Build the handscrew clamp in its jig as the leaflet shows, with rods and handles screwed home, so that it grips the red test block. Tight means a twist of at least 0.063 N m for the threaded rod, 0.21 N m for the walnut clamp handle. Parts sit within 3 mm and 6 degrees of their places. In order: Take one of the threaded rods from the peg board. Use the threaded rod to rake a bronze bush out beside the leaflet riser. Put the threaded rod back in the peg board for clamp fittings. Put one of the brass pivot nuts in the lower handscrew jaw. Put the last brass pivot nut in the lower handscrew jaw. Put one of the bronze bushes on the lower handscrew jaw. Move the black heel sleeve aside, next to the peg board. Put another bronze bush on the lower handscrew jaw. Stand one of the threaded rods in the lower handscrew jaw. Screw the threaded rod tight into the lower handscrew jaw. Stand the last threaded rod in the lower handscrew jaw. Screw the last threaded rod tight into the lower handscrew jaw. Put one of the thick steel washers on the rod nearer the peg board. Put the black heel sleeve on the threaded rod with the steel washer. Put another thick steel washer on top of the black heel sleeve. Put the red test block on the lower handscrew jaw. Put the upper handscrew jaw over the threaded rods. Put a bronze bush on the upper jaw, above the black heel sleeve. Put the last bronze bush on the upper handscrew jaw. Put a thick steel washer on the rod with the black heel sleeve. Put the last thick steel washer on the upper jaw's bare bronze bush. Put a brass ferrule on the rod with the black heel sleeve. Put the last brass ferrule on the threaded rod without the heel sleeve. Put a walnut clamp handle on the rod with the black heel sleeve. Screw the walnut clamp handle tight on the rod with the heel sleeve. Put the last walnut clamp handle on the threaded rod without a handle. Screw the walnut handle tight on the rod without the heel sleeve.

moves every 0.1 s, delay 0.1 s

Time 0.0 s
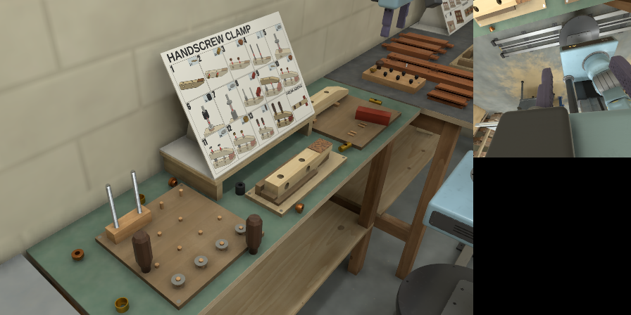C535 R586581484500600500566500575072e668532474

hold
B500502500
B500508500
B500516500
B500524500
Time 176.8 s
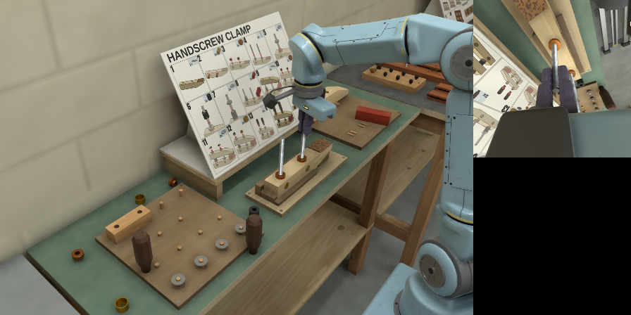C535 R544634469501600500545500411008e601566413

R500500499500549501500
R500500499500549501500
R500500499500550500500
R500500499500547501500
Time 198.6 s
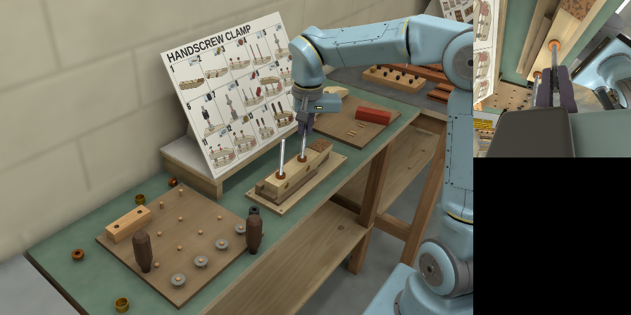C535 R544635468500600501599500489008e602566413

R499501501499550501500
R499501501500550501500
R500500500500551500500
R501500500500550500500
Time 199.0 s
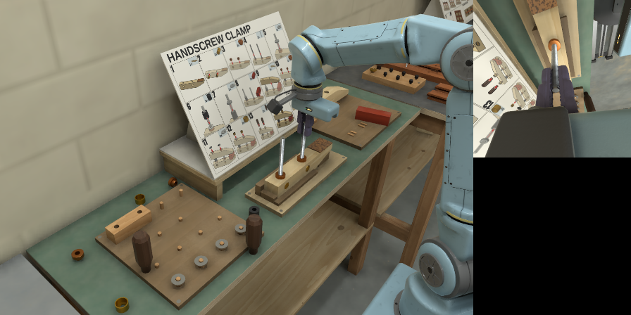C535 R544635469500600500556500417009e601566413

R501500501500550500500
R501500501500549500500
R502500500500537500500
R501499499500522500500
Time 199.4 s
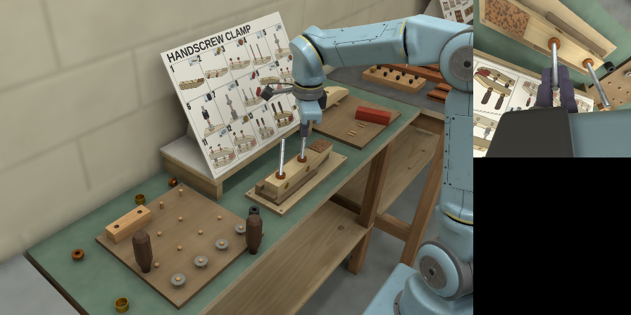C535 R544635469500600500488500401008e601566412

R501499499499517500500
R501499499499515500500
R501499499500509500500
hold
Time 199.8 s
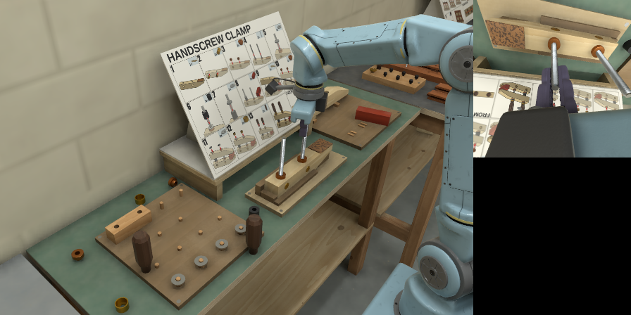C535 R545635469500600501464500407008e601565411

hold
R500499499499507500500
R500499499499514500500
R500499499499516500500
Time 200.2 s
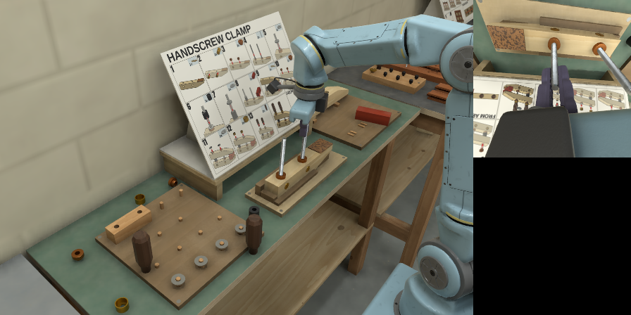C535 R545635469500600501459500409008e601565411

R501499499500515500500
R500499499500509500500
R500499499499503500500
hold
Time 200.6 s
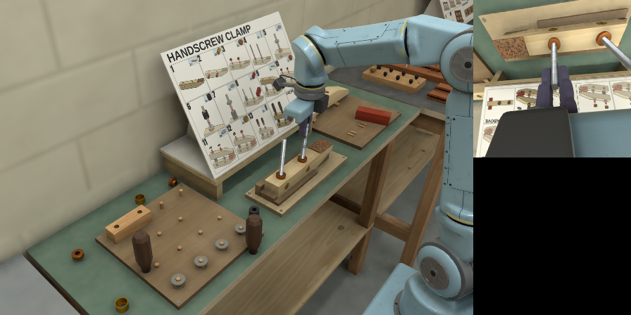C535 R545635469500600500442501419008e601565411

hold
R500500499500508500500
R500500499500516500500
R500500499499519500500
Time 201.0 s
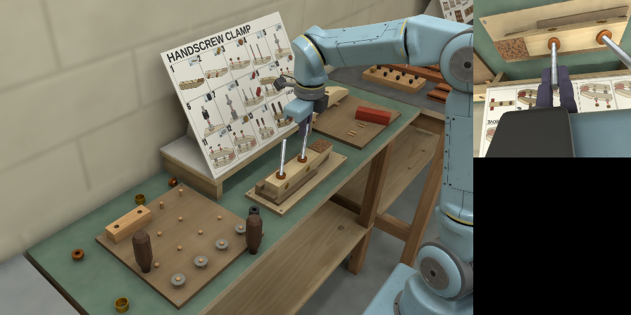C535 R545635469500600500438500422008e601565411

R500500498500517500500
R500500498500511500500
hold
hold
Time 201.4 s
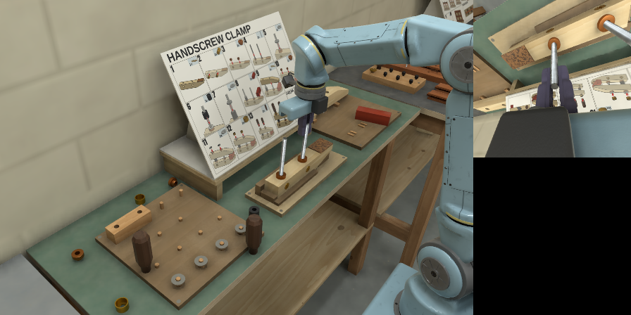C535 R545635469500600500421500439008e601565411

R499500499500500500514
R499500499500500500506
hold
hold
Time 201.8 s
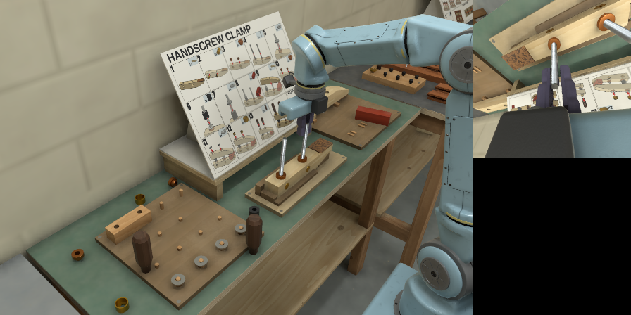C535 R545635469500600500421500439014e601565411

R500500499500500500507
R501500500
R502497501
R501482501
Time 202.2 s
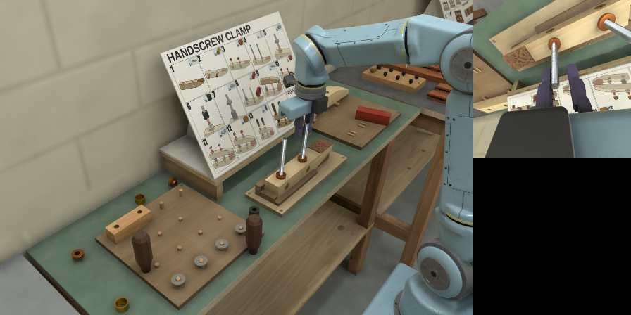C535 R546635469500600500421500439021e601565411

R499467499500498500516
R488464489501489502500
R477470477503480503500
R470480465503475505500
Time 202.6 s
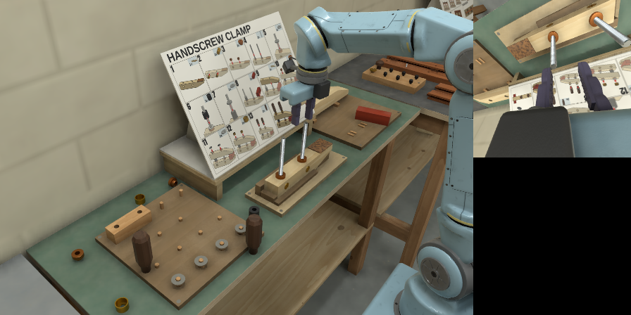C535 R544624467499600501425500434037e602565408

R470493460502473506500
R471503459501472506500
R472508457500471507500
R473512455500471507500
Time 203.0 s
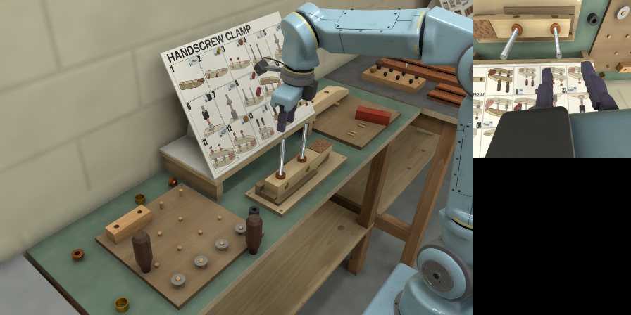C535 R531619451490599502458498409037e603564402

R473514455500472507500
R472514453499472508500
R472514454499472508500
R473514453500471507500
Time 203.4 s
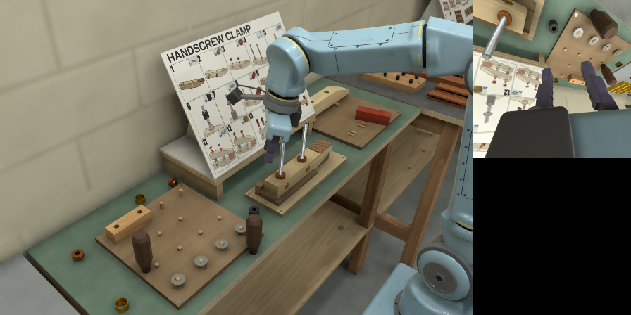C535 R518625431479598495501495400037e603564399

R472514454500471507500
R471516455499471507500e484503514
R471517459499472507500e479505520
R469519463497472506500e471509525
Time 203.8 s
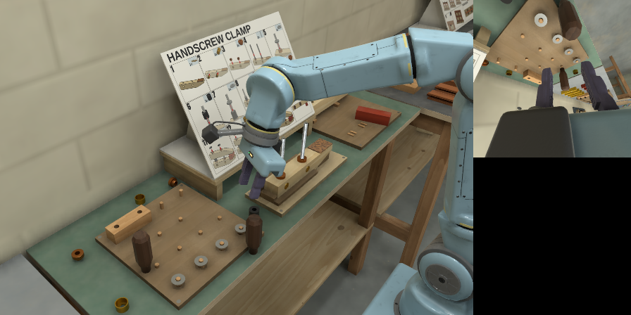C535 R505631410474595485544498410037e597565402

R466521464495472505500e462514530
R464524468494472504500
R464525471494472504500
R462527473494471504500
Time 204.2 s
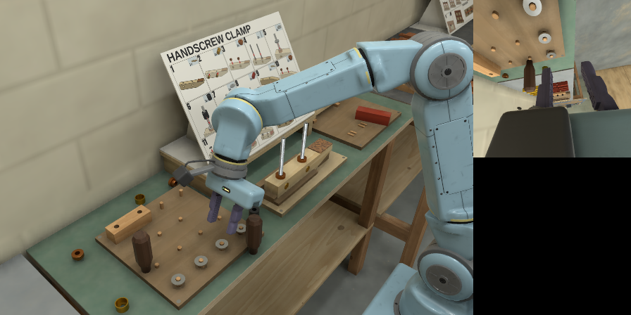C535 R490640394476592468578498437037e581571414

R463529474494472504500
R469530479495477503500
R478528485496483502500
R488517492498491501500
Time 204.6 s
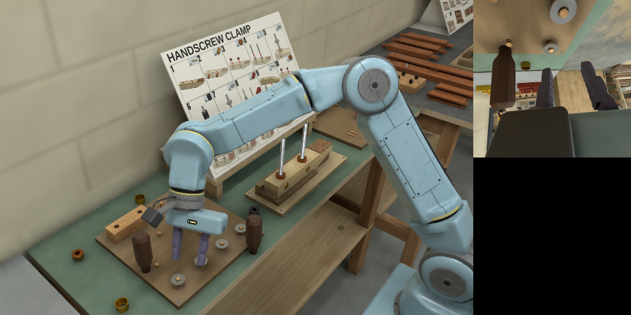C535 R475653383488588453596499473037e558585425

R497505497
hold
hold
hold
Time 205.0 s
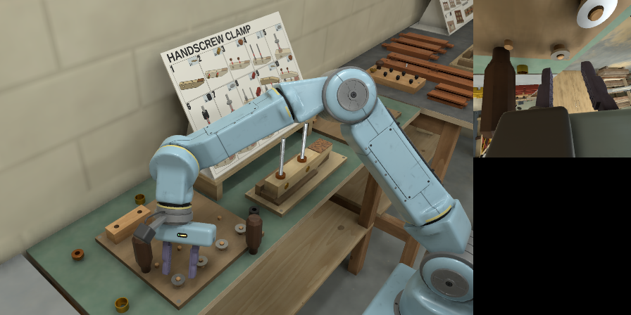C535 R472658381491587451598500481037e553590426

hold
R499508501
R499514501e495507506
R499514500
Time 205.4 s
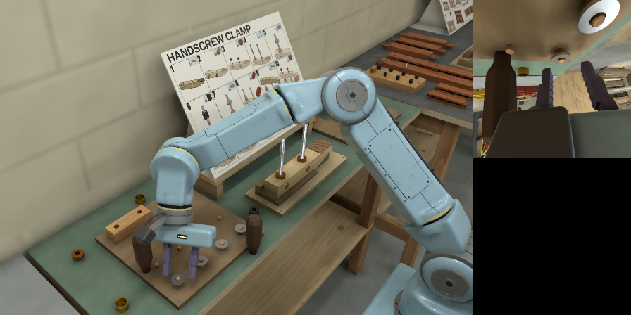C535 R472660381491587451598500481037e552590426

R501508500
R501505500
R501502500
hold
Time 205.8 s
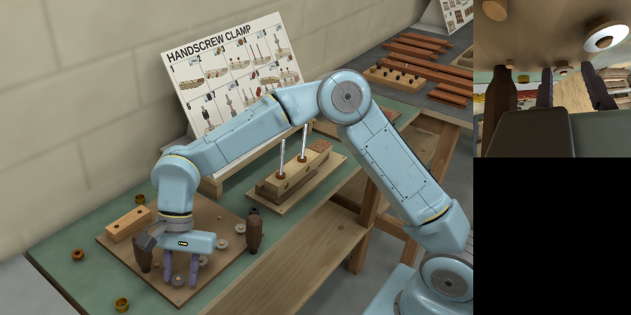C535 R472663382491587451598500481037e551592428

hold
R500500500500500501463
hold
R500500500500500500500
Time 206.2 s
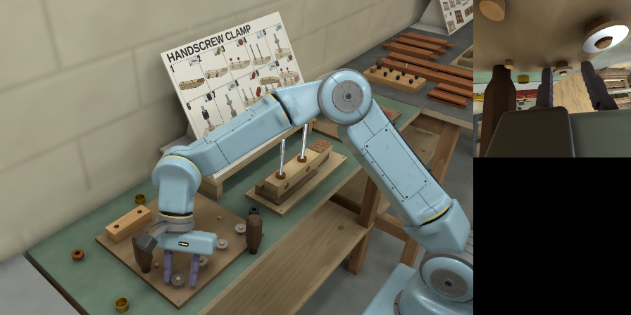C535 R472663381490587451598501481031e552592428

hold
hold
hold
hold
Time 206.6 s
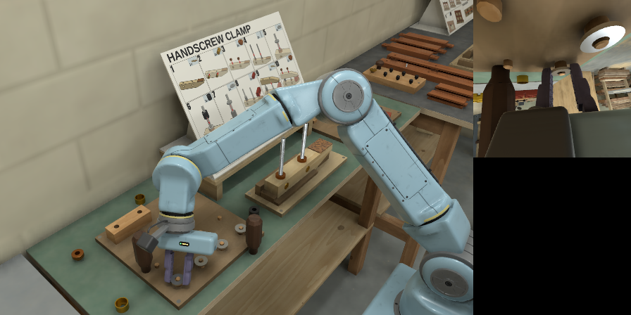C535 R472663381490587451598500481023e551592428

hold
R501488502
R505475506
R517471517
R527474528
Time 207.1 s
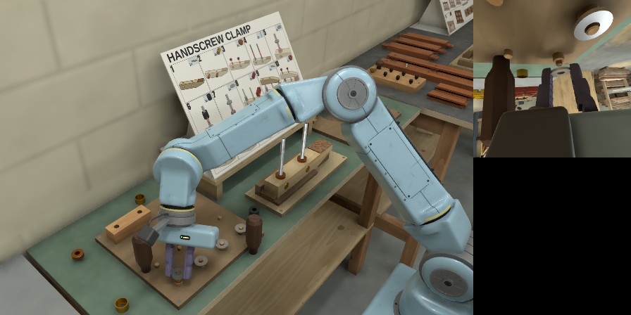C535 R473658382490587451598500481023e554589428

R530477532
R526481529e530487510
R525482530
R527481533
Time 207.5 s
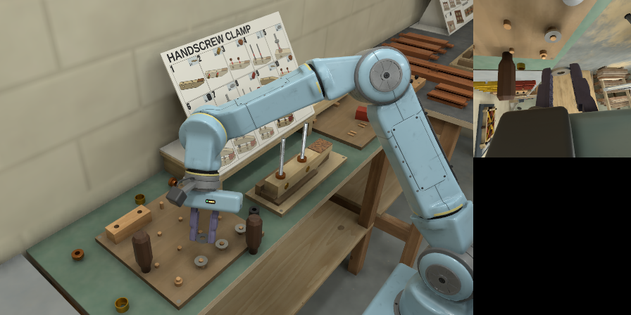C535 R485647395489587451598501480023e569581431

R528479534
R528480533
R528480534
R527480534500500499500e526492501
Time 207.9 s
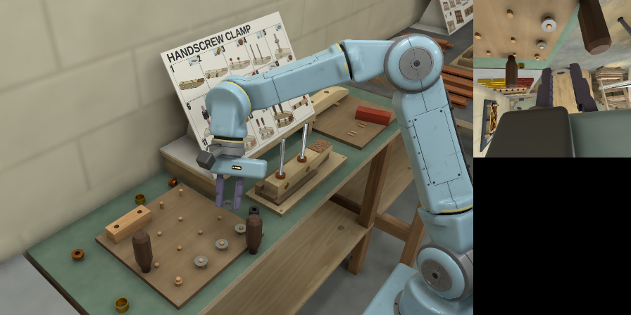C535 R499637411489587451598501480023e586574431

R526480533e524494501
R527480534e523494499
R526482532e520496499
R526484534
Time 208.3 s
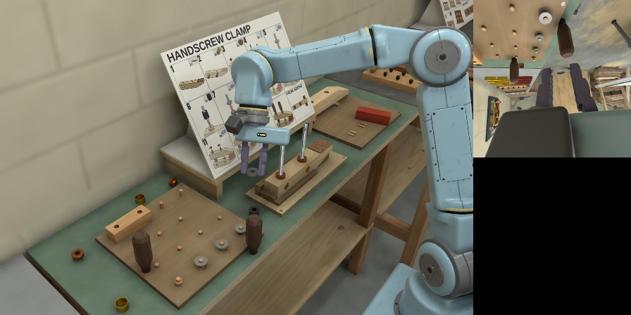C535 R510629424490587451598501480023e594572431

R527486536
R528488539
R529492541
R527496539
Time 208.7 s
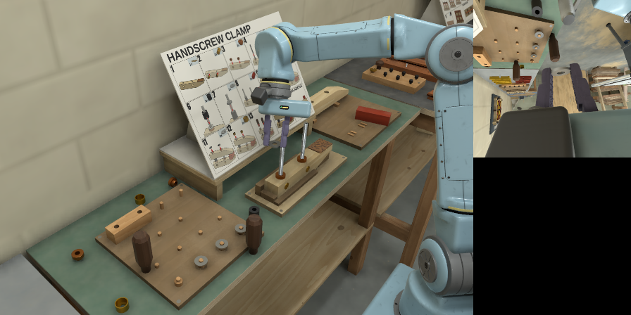C535 R524623442490587451598501480023e603571432

R521502531e511505513
R513508520e507505512
R507507511
hold
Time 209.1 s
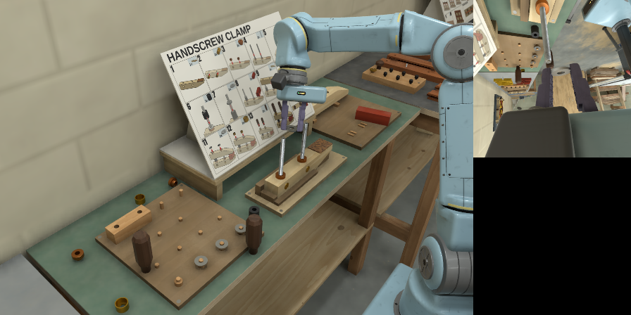C535 R532624453490587451598500480023e607573435

hold
hold
R489503494
R480505490499500500500
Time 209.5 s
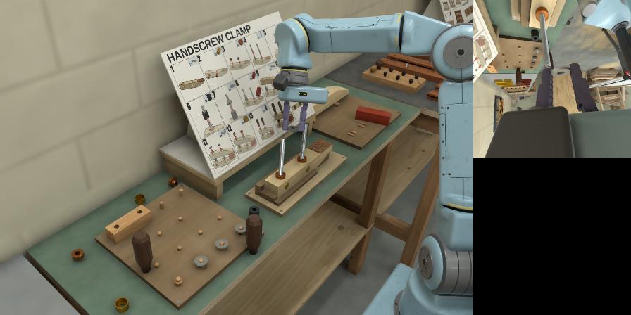C535 R532624454490587451598500480023e607573435

R484506492
R495506498
R500507500
R500508500
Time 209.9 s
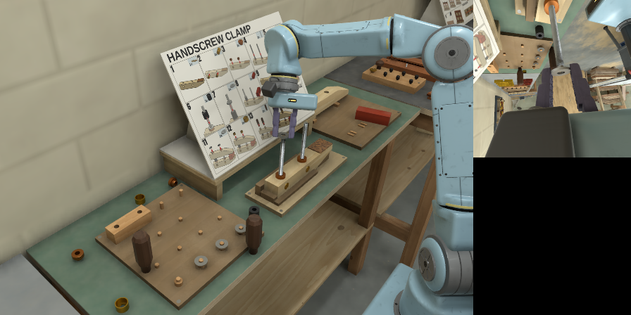C535 R527627451490586451598500480023e603574438

R500505500
R500502500
hold
hold
R500515500
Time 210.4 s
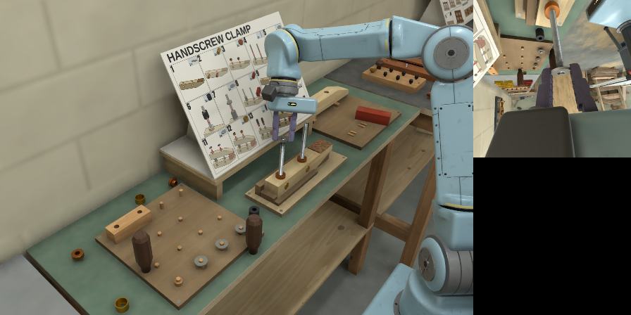C535 R527629451490586451598500480023e603574438

R500530500
R500535500
R500534500e499506513
R500534500e499507514
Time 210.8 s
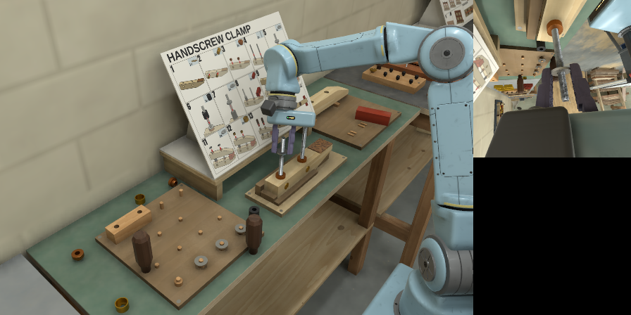C535 R527639451490586450598500481023e603576440

R500532500e498507512
R500522500
R500511501
R500504500
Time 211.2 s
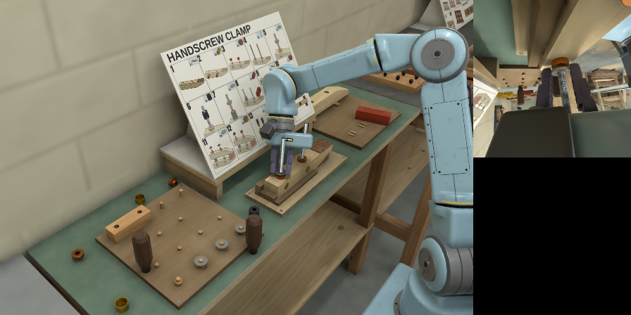C535 R527652451490586450598500481023e602579446

hold
hold
R500501500500500501515
R500501500500500501506
hold
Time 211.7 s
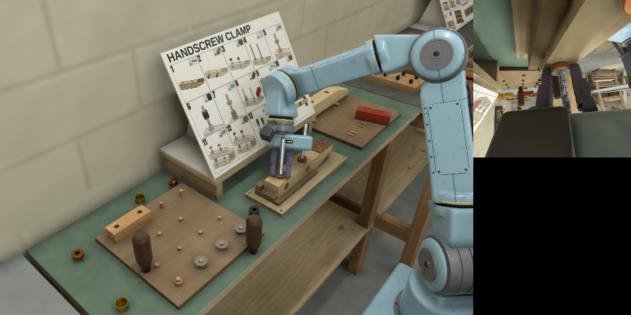C535 R527653451490586450598500480023e602579446

R500500500
R500500500500500500508
R498500501
R497489501
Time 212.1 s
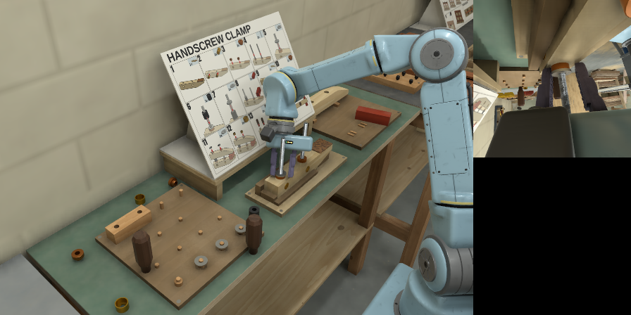C535 R527653451490586450598500480033e602579446

R498470500
R500456499
R500453500e504492486
R499457497500497500500e502495491
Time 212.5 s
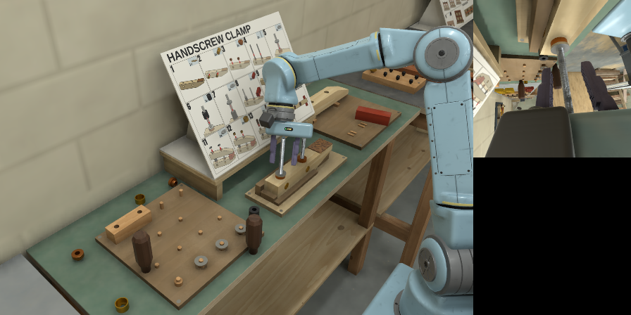C535 R526640451490586451598500480037e603575440

R498465492500491500503
R496479483500482500503
R495494476500472499496
R493504472500467499500
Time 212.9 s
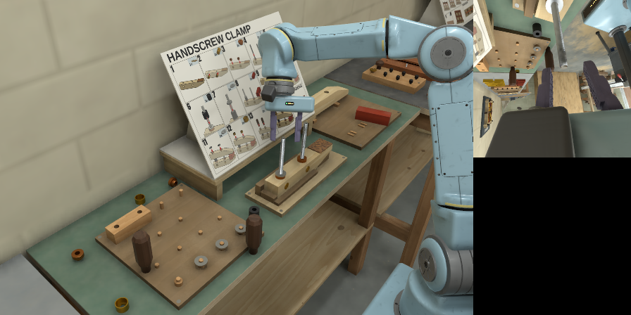C535 R525627447497587450600501494040e601575439

R492509471500465500500
R493513476500466500500e474514514
R492517480500465500500
R492520485499465500500
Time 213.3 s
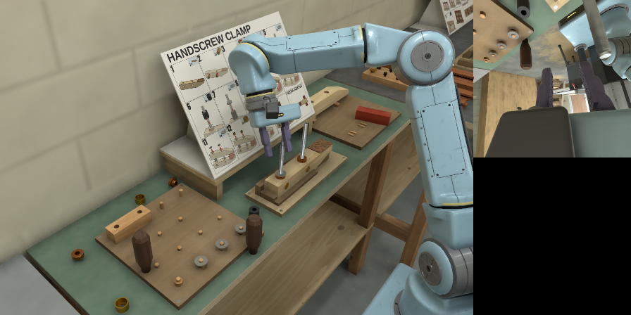C535 R522631436522587455590500544035e591580445

R493522487500465500500
R493524491500466500500
R492526492500466500500e472515502
R491528494500466500500e473515501
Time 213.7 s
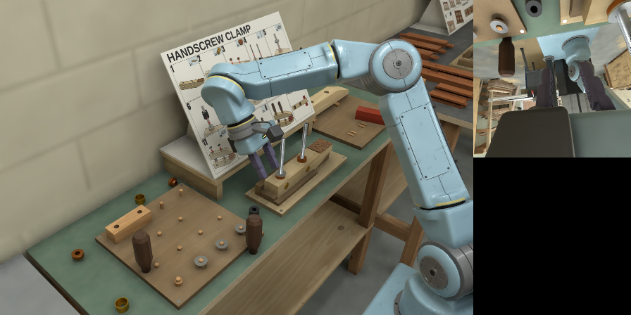C535 R518642429544586475549500587035e575588448

R491530494500465500500e473513498
R491530494500469500500e477511497
R493531496501476500500e481512500
R496523498501485501500
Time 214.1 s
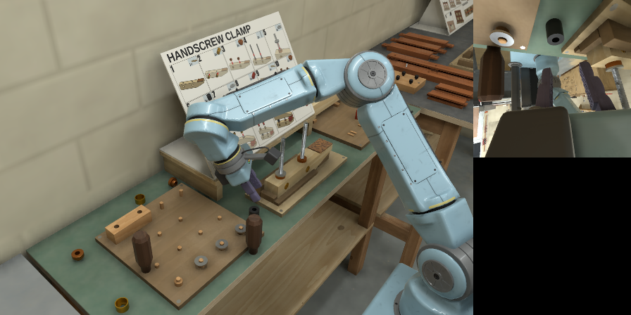C535 R514653427550586496507501600035e566592447

R498511499500494501500
hold
R500500500
hold
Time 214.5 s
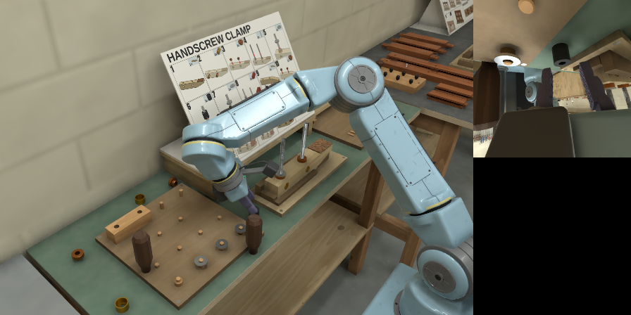C535 R513660426550587503493500600035e563595448

hold
R501507501
R502514501
R502514501
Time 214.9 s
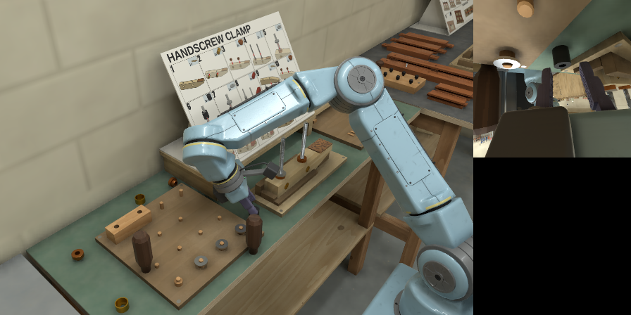C535 R514663427550587503493500600035e563596449

R501509500
R500504501
R500502502
hold
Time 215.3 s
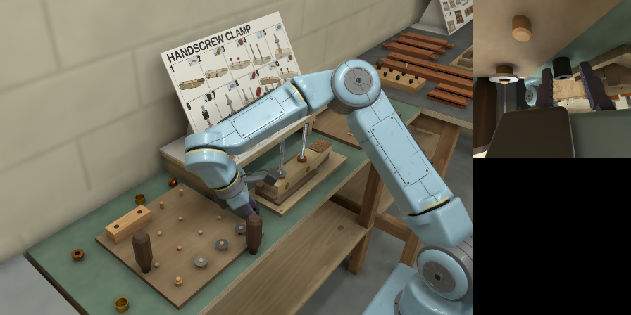C535 R514665427550587503493500600035e563597450

hold
R500500499500500500465
hold
R499500500
